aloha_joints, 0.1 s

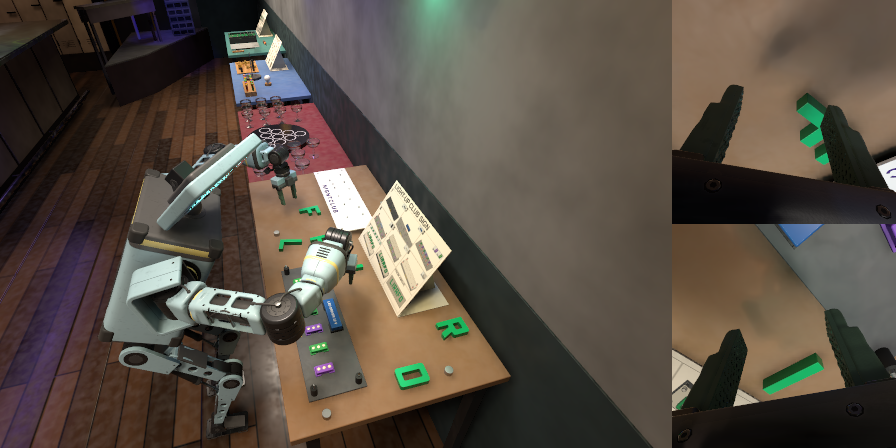R joints 130 40 -95 94 99 -81 -9, 562 -177 89, 7 15 -99, -90 44 0, 60. L joints 117 73 -79 111 96 -88 -19, 473 370 78, 9 -15 -98, 83 55 -1, 60. Torso joints 362. Base. Camera 336 -1016 1018, 19 76 -62, 96 -26 -2
[2.039, 1.283, -1.376, 1.936, 1.670, -1.543, -0.330, 0.54, 2.262, 0.690, -1.651, 1.645, 1.728, -1.420, -0.161, 0.54, 0.362, 0.000, 0.000, 0.000]

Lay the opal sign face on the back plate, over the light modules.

[2.021, 1.333, -1.370, 1.802, 1.703, -1.539, -0.628, 0.54, 2.248, 0.589, -1.647, 1.589, 1.750, -1.388, -0.267, 0.54, 0.363, 0.000, 0.000, 0.000]
